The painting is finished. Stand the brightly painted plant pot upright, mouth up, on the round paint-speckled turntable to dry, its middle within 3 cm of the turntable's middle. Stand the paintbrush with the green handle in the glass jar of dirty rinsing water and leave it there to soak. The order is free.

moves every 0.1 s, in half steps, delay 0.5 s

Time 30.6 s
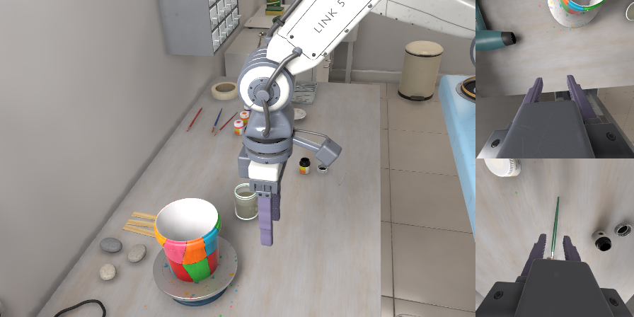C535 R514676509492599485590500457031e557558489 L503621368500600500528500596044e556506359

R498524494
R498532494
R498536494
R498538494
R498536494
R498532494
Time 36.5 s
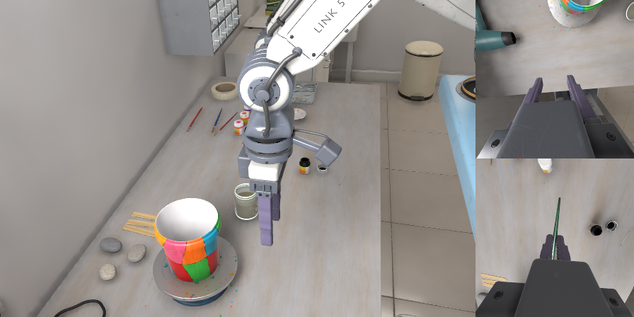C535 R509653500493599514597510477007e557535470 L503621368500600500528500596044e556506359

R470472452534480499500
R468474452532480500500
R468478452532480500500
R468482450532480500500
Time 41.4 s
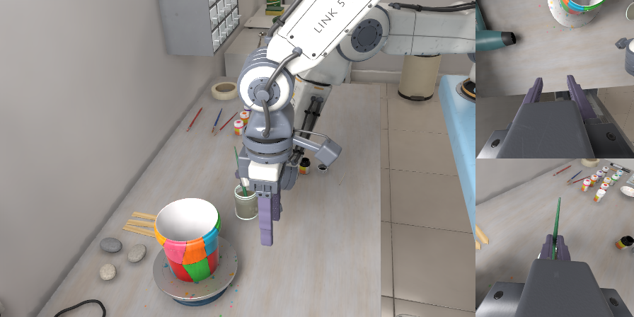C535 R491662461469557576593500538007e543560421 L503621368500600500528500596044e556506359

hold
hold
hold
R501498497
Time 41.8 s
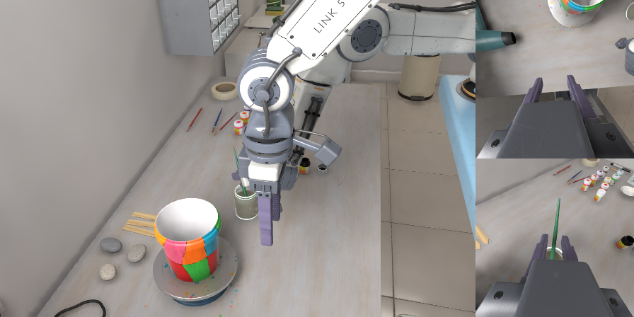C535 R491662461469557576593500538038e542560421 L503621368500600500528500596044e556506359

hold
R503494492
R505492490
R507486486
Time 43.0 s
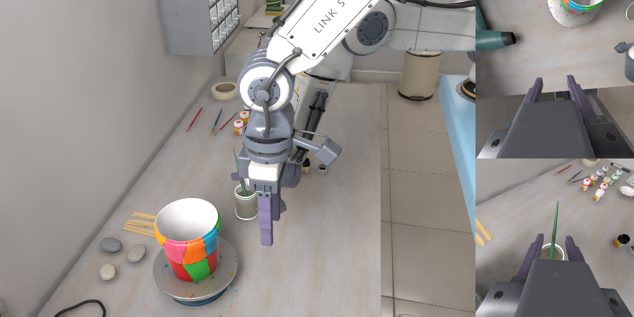C535 R493659458469559575592499539040e544557419 L503621368500600500528500596044e556506359

R542460497472484479500
R543458500472484479500
R547458505473484481500
R549458509470486479500
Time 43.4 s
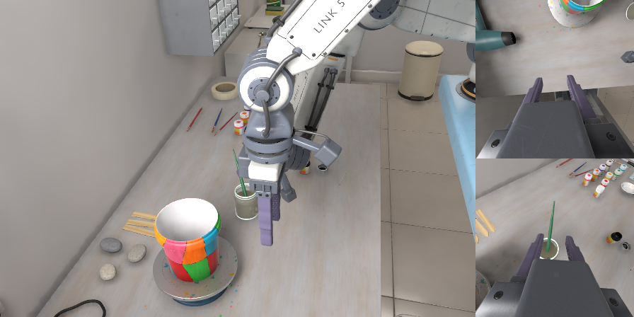C535 R497654455469567568590498544040e547547420 L503621368500600500528500596044e556506359

R553458514470486479500
R553458520470486479500
R554458524473484481500
R557458529473484481500
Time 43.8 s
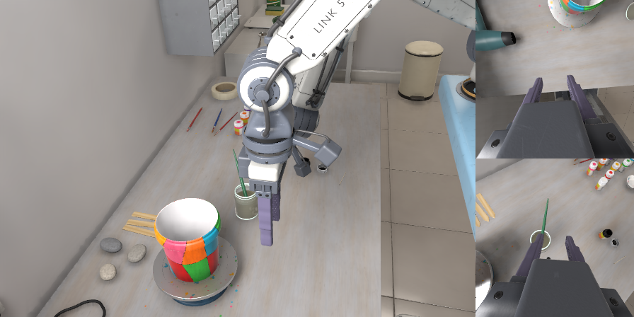C535 R503648455472579555586495551040e553534426 L503621368500600500528500596044e556506359

R559458535473484481500
R562460542470484479500
R561462547470484479500
R560464549470484479500
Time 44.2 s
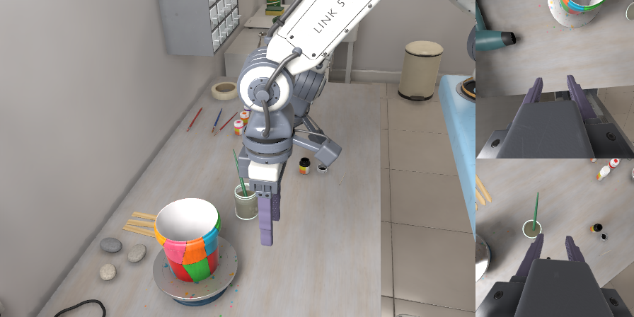C535 R511642457478589540581494559040e560522434 L503621368500600500528500596044e556506359

R558468550473484481500
R553472548474484482500
R547478544476486484500
R539482538480488487500
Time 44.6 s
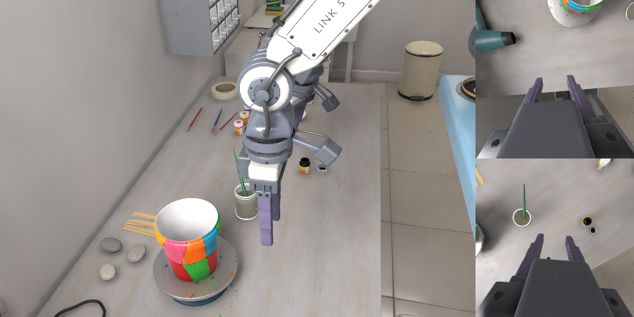C535 R520635463485596525575495566040e569514443 L503621368500600500528500596044e556506359

R531486531483490490500
R524490523488494492500
R517494517493496494500
hold
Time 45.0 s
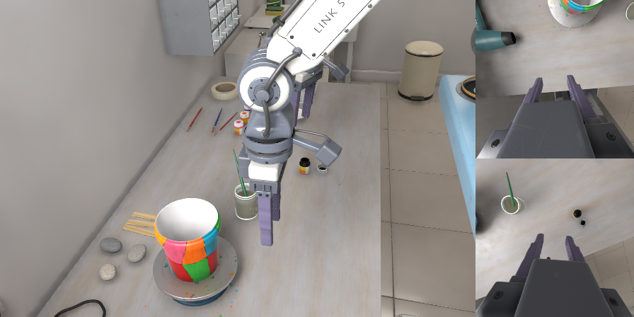C535 R529630471493599510570497572040e577510451 L503621368500600500528500596044e556506359

hold
hold
hold
hold
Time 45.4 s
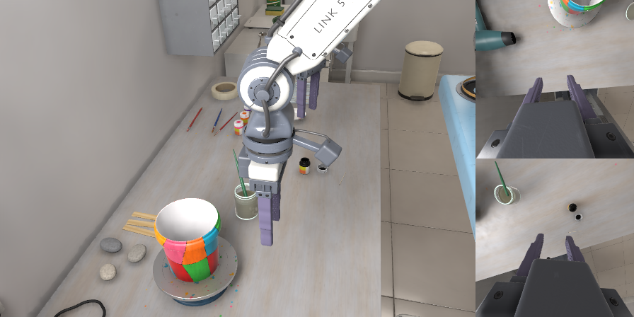C535 R534628475499600501566500575040e579509457 L503621368500600500528500596044e556506359

hold
hold
hold
hold
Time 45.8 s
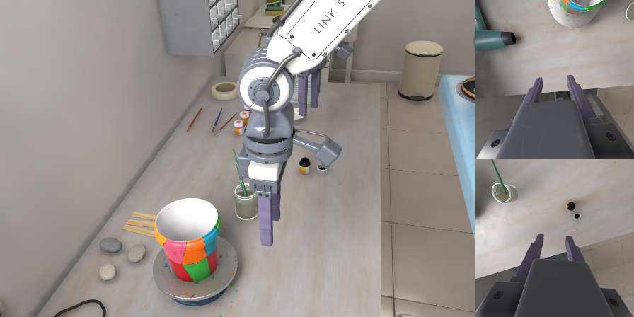C535 R535628476500600500565500576040e579509457 L503621368500600500528500596044e556506359

hold
hold
hold
hold
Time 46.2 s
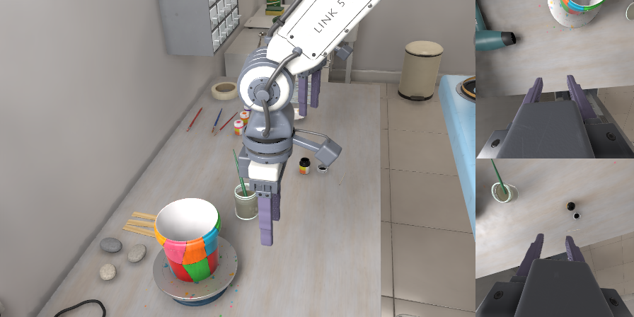C535 R535628476500600500565500576040e579509457 L503621368500600500528500596044e556506359

hold
hold
hold
hold
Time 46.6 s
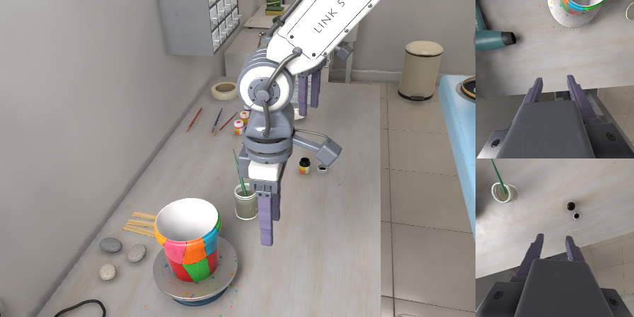C535 R535628476500600500565500576040e579509457 L503621368500600500528500596044e556506359

done
